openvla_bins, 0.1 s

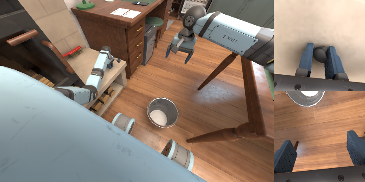R 219 -186 497, 0 54 84, -88 -40 26, 94. L -265 -245 905, -7 52 85, -39 77 -50, 24. Camera 1061, 0 -54 -84

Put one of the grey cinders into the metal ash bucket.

128 128 128 128 128 128 255 129 128 127 128 128 128 39
